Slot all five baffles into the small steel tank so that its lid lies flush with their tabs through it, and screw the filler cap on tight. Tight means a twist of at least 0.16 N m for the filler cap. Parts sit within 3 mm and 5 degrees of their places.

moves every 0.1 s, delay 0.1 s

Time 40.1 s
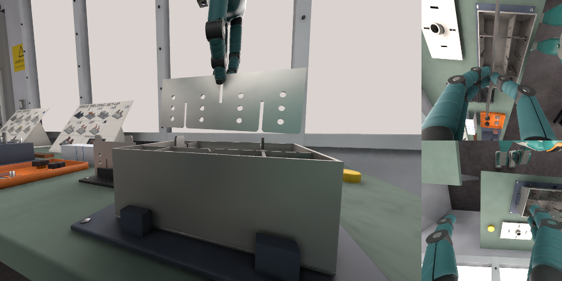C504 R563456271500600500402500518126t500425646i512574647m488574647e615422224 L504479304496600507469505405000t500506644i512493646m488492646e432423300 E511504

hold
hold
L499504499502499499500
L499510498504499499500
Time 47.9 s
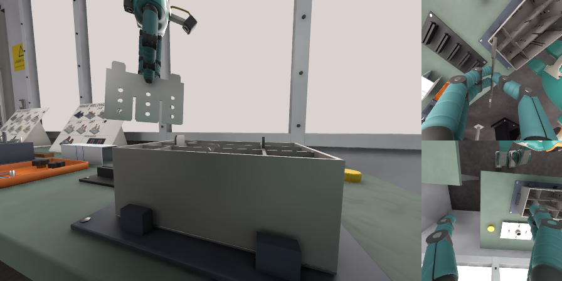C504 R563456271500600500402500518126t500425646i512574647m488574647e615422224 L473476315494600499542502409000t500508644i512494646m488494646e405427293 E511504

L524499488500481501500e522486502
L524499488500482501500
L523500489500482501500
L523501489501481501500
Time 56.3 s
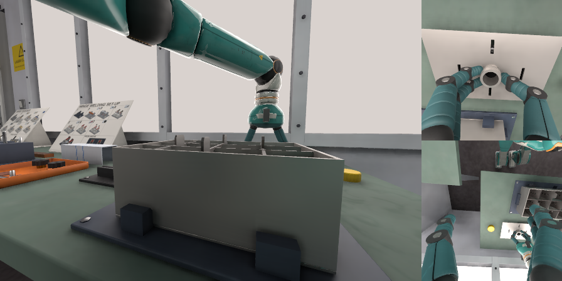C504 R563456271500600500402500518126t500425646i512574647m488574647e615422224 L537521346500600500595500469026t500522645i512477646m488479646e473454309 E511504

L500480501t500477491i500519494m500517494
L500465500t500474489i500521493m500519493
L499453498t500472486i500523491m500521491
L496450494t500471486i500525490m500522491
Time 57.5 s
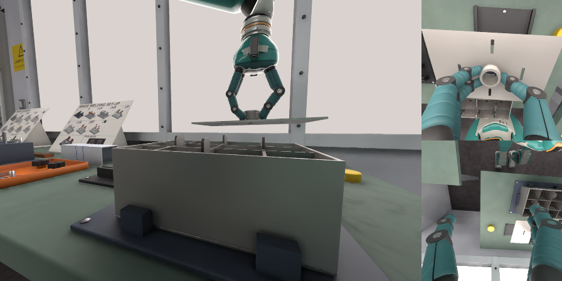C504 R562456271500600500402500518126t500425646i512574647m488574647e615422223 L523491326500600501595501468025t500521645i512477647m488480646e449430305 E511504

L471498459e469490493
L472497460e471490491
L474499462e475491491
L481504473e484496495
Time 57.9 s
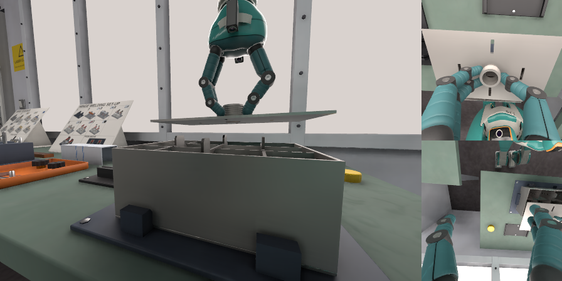C504 R563456271500600500402500518126t500425646i512574647m488574647e616422223 L508491306500600502595501468025t500521645i512477647m488480646e434425302 E511504

L490507485e492500499
L496506494e498502500
Le501501500
hold
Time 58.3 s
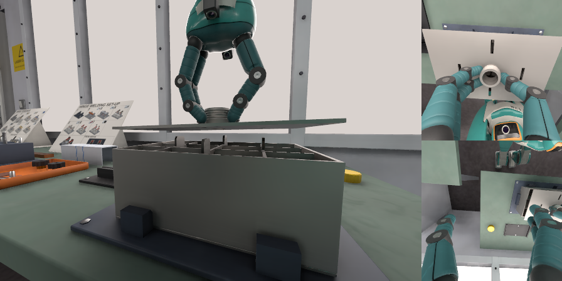C504 R563456271500600500402500518126t500425646i512574647m488574647e616422223 L503494298500600501595501468025t500521645i512477647m488480646e429424301 E511504

hold
hold
L500500499501500501500
L500501499
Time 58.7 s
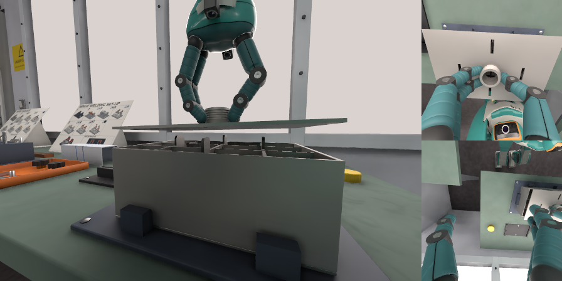C504 R562456271500600500402500518126t500425646i512574647m488574647e615422223 L503494298499600501595501468025t500521645i512477647m488480646e429424301 E511504

L500502499501500501500
L500502499501500501500
L500502499
L500502499
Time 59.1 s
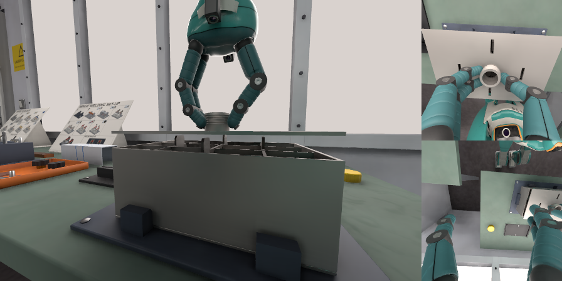C504 R563456271500600500402500518126t500425646i512574647m488574647e615422223 L503496298498600503595503468025t500521645i512477647m488480646e431424301 E511504

L500502500
L500502500
L500502500
L500503499
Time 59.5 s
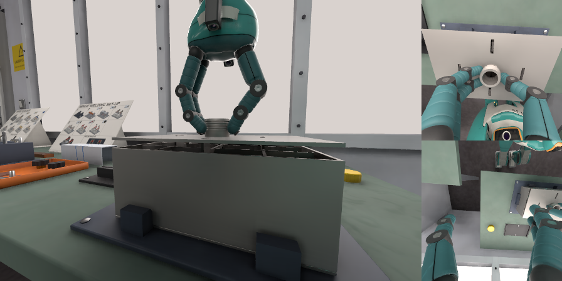C504 R563456271500600500402500518126t500425646i512574647m488574647e615422223 L503498298498600503595503468025t500521645i512477647m488480646e431425302 E511504

L500502499
L500502500
L500500500
hold
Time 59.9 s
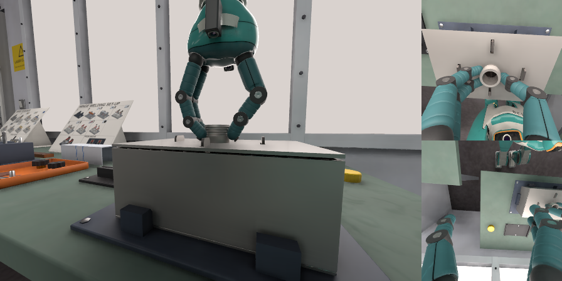C504 R563456271500600500402500518126t500425646i512574647m488574647e615422223 L503500298498600503595503468025t500521645i512477647m488480646e431426302 E511504

Lt500472487i500526489
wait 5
Rt500506500i500494500m500494500 L500500499t500482493i500516494m500514495
R500500500500496500500t500512500i500488500m500488500 L500499499t500497499i500503499m500502499
R500500500500477500500 Lt500501500i500499500m500499500
R500500500500457500500t500510499i500490499m500490499 L500498500t500502500i500498500m500498500
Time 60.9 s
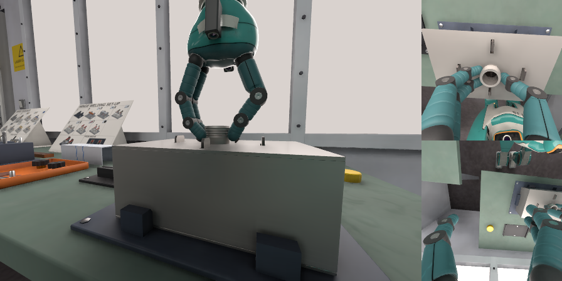C504 R562456271500600500401500515120t500431646i512568647m488568647e615422224 L503500298498600503595503468026t500522645i512477647m488479646e431426302 E511504

R500500500500448500500t500507500i500489500m500489500 L500492500t500503500i500497500m500497500
R500500500500446500500t500506500i500489500m500489500e503506507 L499484500t500506500i500494500m500493500
R500500500500445500500t500505500i500488500m500488500 L496472502t500514500i500488500m500485500
R500500500500445500500t500506500i500489500m500489500 L491463506t500512500i500491500m500488500
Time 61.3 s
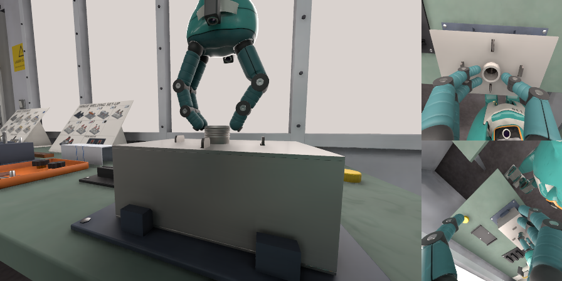C504 R562456271500600500422500437094t500442646i512553647m488553647e616424226 L502495298498600503595503468037t500527645i512472647m488474647e431425301 E511504

R500499499500445500500t500507500i500489500m500489500 L479468513t500508500m500492500
R500500500500446500500t500508500i500495500m500495500e503505506 L467479520e467500491
R499500501500446500500t500509500i500495500m500495500 L460488524e463506491
R500500500500446500500t500509500 L458492525e464509491
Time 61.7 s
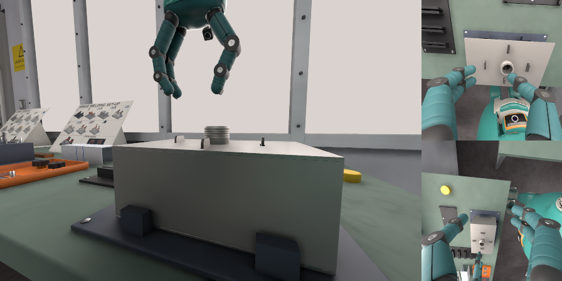C504 R563457271500600500494500400075t500450646i512543647m488543647e617426228 L491483304498600503595503468055t500537645i512464647m488464647e420423297 E511504

R500500499500445500500t500500499 L458494525e466511490
R500500500500445500500t500510499i500489499m500489499 L459493525e469510489
R500500500500446500500t500503500i500499500m500499500 L459493525
R500499500500446500500t500511499i500493499m500493499 L459493526
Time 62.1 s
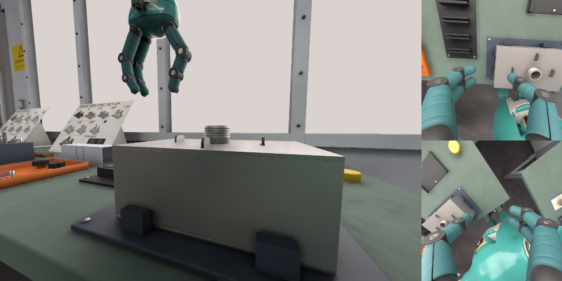C504 R563456271500600500570500428062t500457645i512537646m488537646e618428230 L473480315498600503595503468055t500537645i512464647m488464647e405428293 E511504

R500500500500445500500t500499500i500505500m500505500e501505506 L460494525
R500500500500445500500t500499500i500504500m500504500 L463494522
R500500500500446500500 L472496517
R500500500500450500500 L483497510
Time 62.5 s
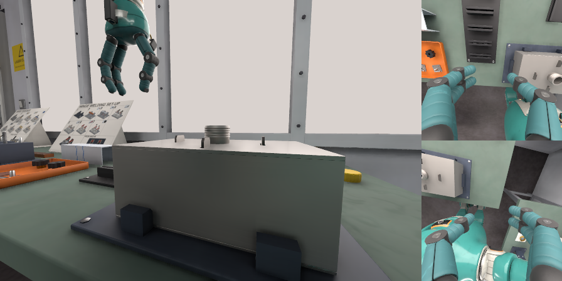C504 R563456271500600500600500493060t500461645i512538646m488538646e619429232 L458477325498600503595503468055t500537645i512464647m488464647e394433288 E511504

R500500500500468500500 L492498505
hold
L500500500
hold
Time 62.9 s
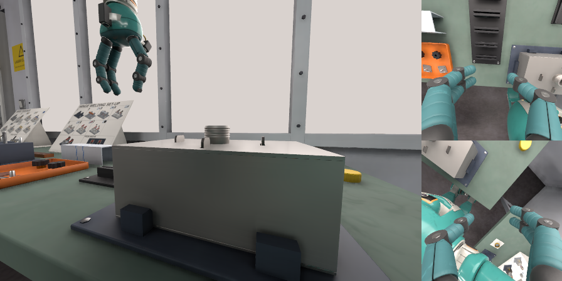C504 R562456271500600500591500541063t500459645i512540646m488540646e619430233 L453476328498600503595503468055t500537645i512464647m488464647e392434287 E511504

R500500500500500500500
hold
R502500501e500498496
R504500501e501498495
R505499501501501500500e502499495
R506499502502501500500e502500494
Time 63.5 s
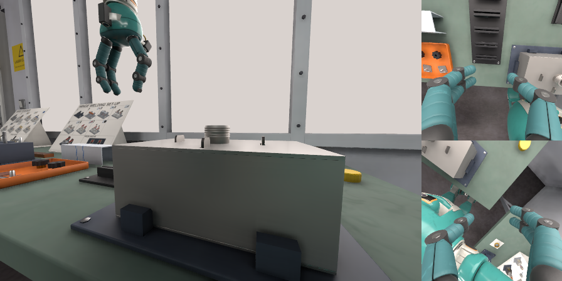C504 R563456271500600500591500541063t500459645i512540646m488540646e619429231 L453476328498600503595503468055t500537645i512464647m488464647e392434287 E511504

R508499503e503500492
R511499504502501501500e504501491
R513499504502501501500e505501490
R514500504502501501500e505502490
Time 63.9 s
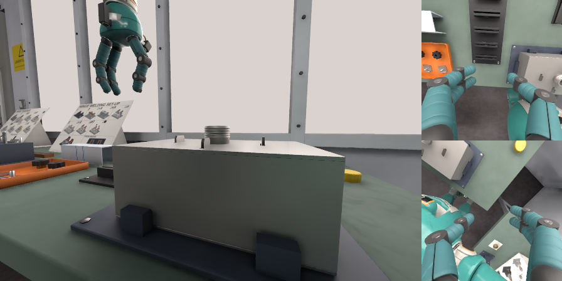C504 R566456272499600502592500540063t500459645i512540646m488540646e620429228 L453476328498600503595503468055t500537645i512464647m488464647e392434287 E511504

R516499505503501501500e505502488
R518499505503501501500e505503487
R520500505503501501500e506504487
R521501505503500501500e507506487
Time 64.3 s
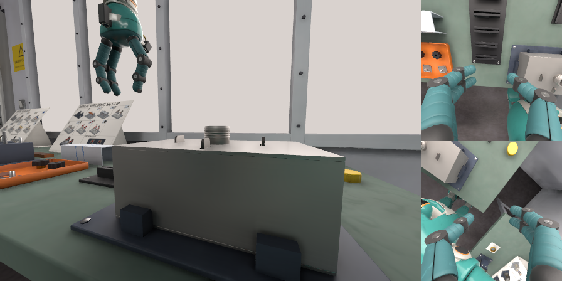C504 R573456274498600506592500538063t500459645i512540646m488540646e622430223 L453477328498600503595503468055t500537645i512464647m488464647e392434287 E511504

R522502505504500502500e508508487
R524503505504500503500e509510487
R525504505503500503500e509511487
R526506505503499503500e509512488
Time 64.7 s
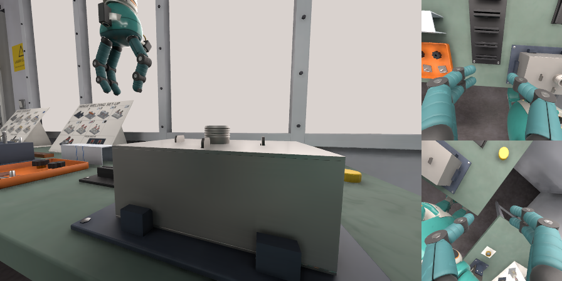C504 R583456277494599512593501538063t500459645i512540646m488540646e626434217 L453476328498600503595503468055t500537645i512464647m488464647e392434287 E511504

R526507506504498503500e509514490
R525510507504498504500e509516491
R524513508503497504500e509517494
R523514508503496504500e509518496
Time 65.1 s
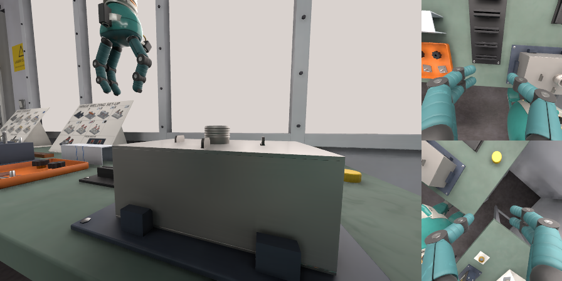C504 R595459280488598517591505540063t500459645i512540646m488540646e630440213 L453476328498600503595503468055t500537645i512464647m488464647e392434287 E511504

R521517509503495504500
R518519511503494505500
R516522513502493505500e508521504
R513522515502492504500e507521508
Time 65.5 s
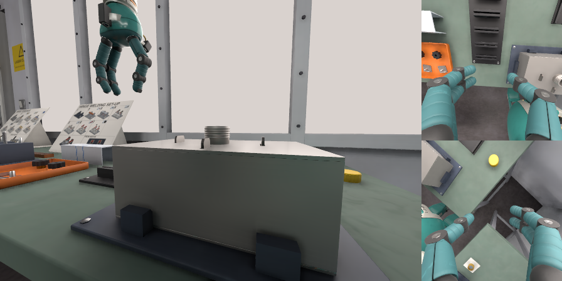C504 R604467285479596520588509547063t500459645i512540646m488540646e634449212 L453476328498600503595503468055t500537645i512464647m488464647e392434287 E511504

R508523516502490503500e506521511
R505526518502489503500e505520513
R501526520502489503500e504519516
R497526521502488502500e503519518
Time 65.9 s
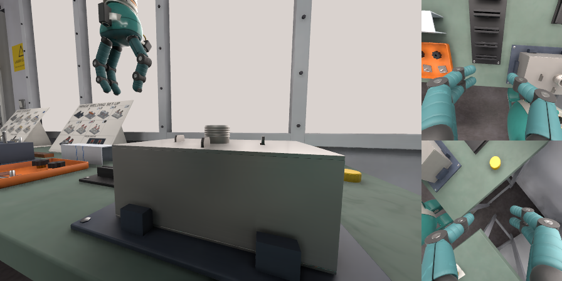C504 R607477292470594519579513560063t500459645i512540646m488540646e637458216 L453476328498600503595503468055t500537645i512464647m488464647e392434287 E511504

R493525521502486501500e501517521
R489524522502486501500e499513522
R486523523502486500500e497509524
R484521522502485499500e497507525
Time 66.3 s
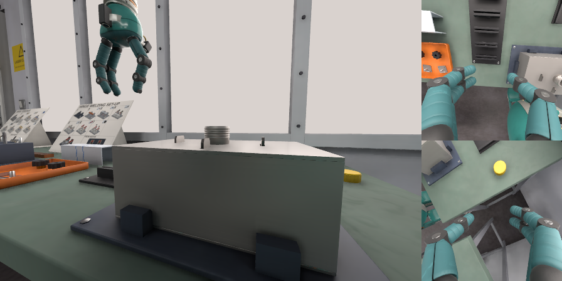C504 R605487300465592515567513573063t500459645i512540646m488540646e637466226 L453477328498600503595503468055t500537645i512464647m488464647e392434287 E511504

R482520521502484498500e495504526
R480519521502484497500e494502525
R480518520502484496500e492500527
R480515518501484496500e491497526
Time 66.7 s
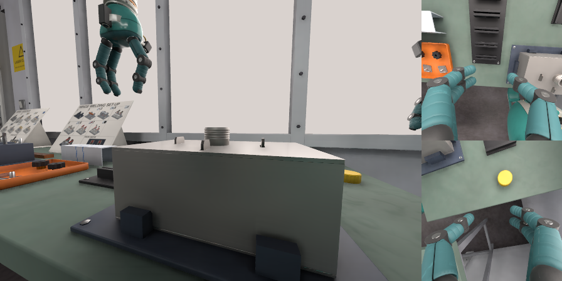C504 R596497311464593509545509589063t500459645i512540646m488540646e635468237 L453477328498600503595503468055t500537645i512464647m488464647e392434287 E511504

R481512517502485495500e490494525
R481512515502485494500e490496523
R482510514502485494500e489492521 Le501497499
R484509513501486494500e489489519
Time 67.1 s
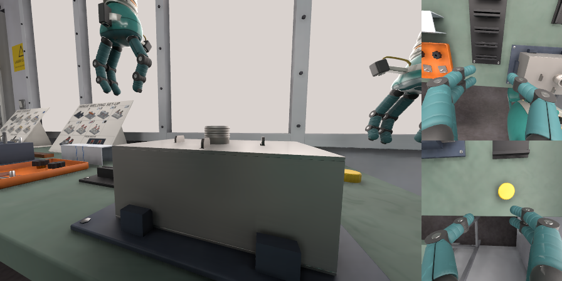C504 R588503318470595503523504597063t500459645i512540646m488540646e631466249 L453476328498600503595503468055t500537645i512464647m488464647e392434287 E511504

R486506512502487493500e489490518
R488506511502487493500e489490517
R490504510501488493500e489488515
R492502509501489493500e489488514
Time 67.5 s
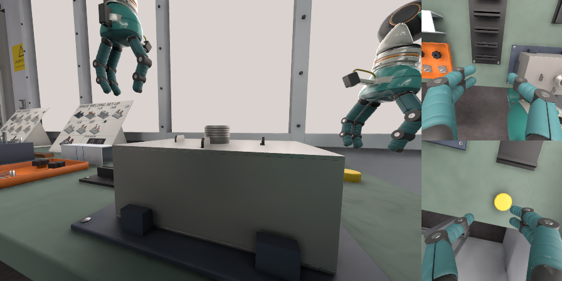C504 R582506323479598500505501600063t500459645i512540646m488540646e625462257 L453476328498600503595503468055t500537645i512464647m488464647e392433287 E511504

R493503507501490493500e490489511 Le501499500
R494502507501492494500e490489510
R496501506501493494500e491489508
R497499505501493495500e493492506
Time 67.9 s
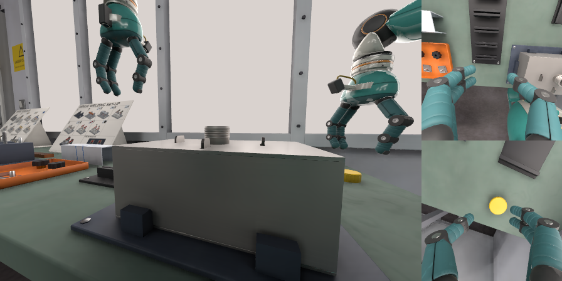C504 R579508327490600499487500599063t500459645i512540646m488540646e621457262 L453477328498600503595503468055t500537645i512464647m488464647e392433287 E511504

R498500504501494495500e494493505
R499499504501495496500e495494504
R499499503500496497500e495495504
R499501502500498498500
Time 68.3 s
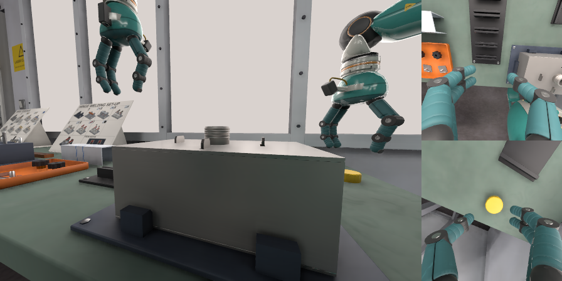C504 R578508329498600500478500598063t500459645i512540646m488540646e618453265 L453476328498600503595503468055t500537645i512464647m488464647e392433287 E511504

R499500501500499499500
R500500500
hold
hold
R500508500
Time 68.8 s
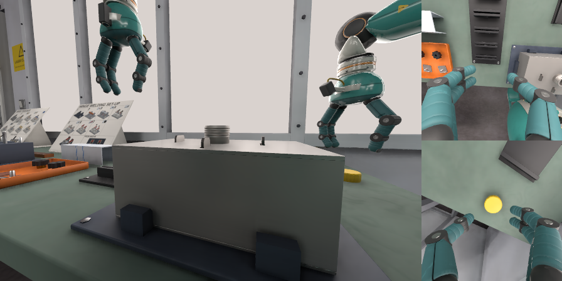C504 R578508329500600500476500597063t500459645i512540646m488540646e617453266 L453476328498600503595503468055t500537645i512464647m488464647e392433287 E511504

R500518501501500499500t500508500i500494500m500494500
R500529501t500503500i500497500m500497500e501509502
R499534501t500510499i500492499m500492499e501511503
R500530500t500520495i500484497m500484497e501510502
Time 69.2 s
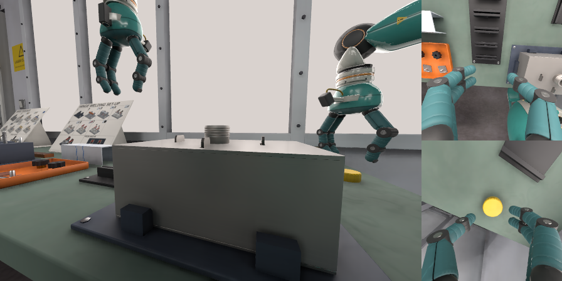C504 R578515330500600500476500597056t500464645i512537646m488537646e617455266 L453476328498600503595503468055t500537645i512464647m488464647e392433287 E511504

R500519500t500499500i500499500m500499500
R500510500
Rt500488503i500508502m500507502
Rt500494501i500504501
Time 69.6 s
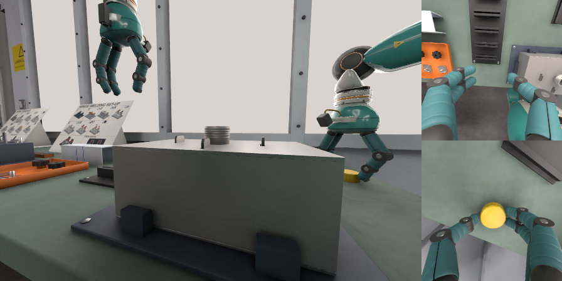C504 R578524330500600500476500597042t500471644i512530645m488530646e617459267 L453476328498600503595503468055t500537645i512464647m488464647e392433287 E511504

Rt500498500m500502500
Rt500501500
Rt500501500
R500501500t500505500i500495500m500495500
Rt500505500
R500501500t500505500i500495500
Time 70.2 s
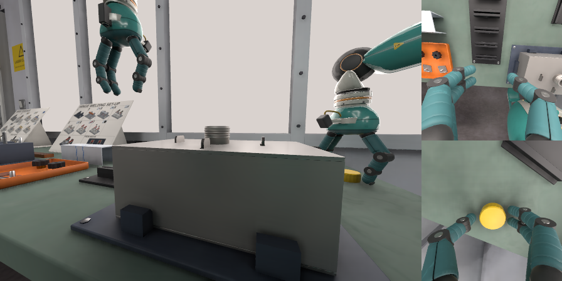C504 R578524330500600500476500597054t500464646i512535647m488535646e617459267 L453476328498600503595503468055t500537645i512464647m488464647e392433287 E511504

R500501500t500505500i500495500m500495500
Rt500505500i500494500m500495500
Rt500505500m500495500
Rt500506500i500494500m500495500
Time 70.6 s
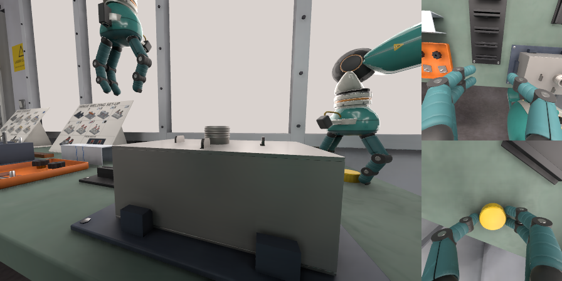C504 R578525330500600500476500597044t500469646i512530647m488530647e617459267 L453476328498600503595503468055t500537645i512464647m488464647e392433287 E511504

Rt500506499i500496499m500496499
Rt500517494i500487496m500488496
Rt500528488i500478492m500479493
Rt500531486i500476491m500476492
R499496500t500531487i500475491m500475492
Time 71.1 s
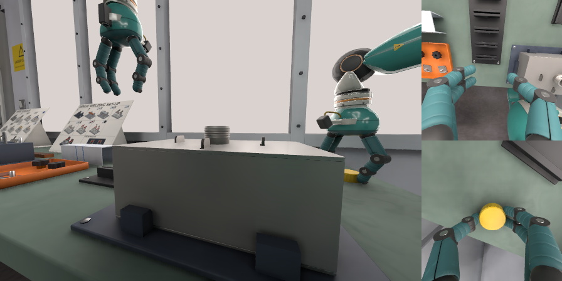C504 R578525330500600500476500597037t500473646i512527647m488527646e617459267 L453476328498600503595503468055t500537645i512464647m488464647e392433287 E511504

R498489499t500530487
R496476498
R493463497
R489456496500499500500
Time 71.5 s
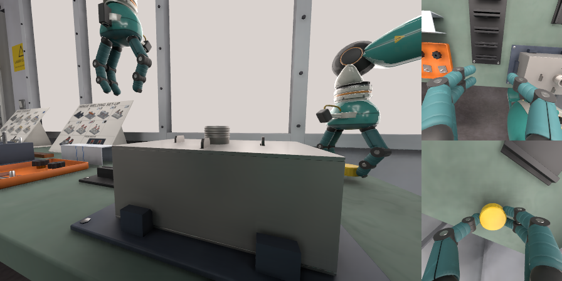C504 R577519329500600501476500597035t500474645i512526646m488527646e617457267 L453476328498600503595503468055t500537645i512464647m488464647e392433287 E511504

R484454494500496500500
R477457491499493500500e490480503
R469463488499489500500e488480504
R464472486500486500500
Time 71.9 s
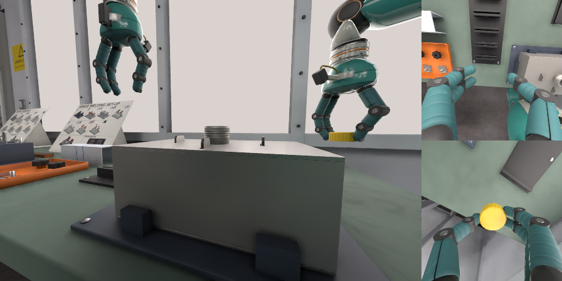C504 R570500326500600501470500595035t500474645i512526646m488527646e614449267 L453476328498600503595503468055t500537645i512464647m488464647e392433287 E511504

R461482485500484500500
R460489484499483500500
R460495484499482500500
R461498484500482501500
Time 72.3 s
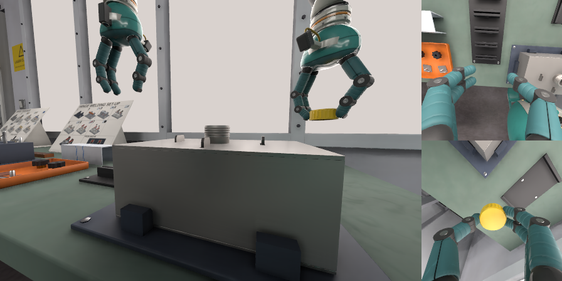C504 R553491319501600501448500586035t500474645i512526646m488527646e608444271 L453476328498600503595503468055t500537645i512464647m488464647e392433287 E511504

R461500484500483501500e483494511
R461500485500483500500
R461500485499482500500
R461500484499482501500
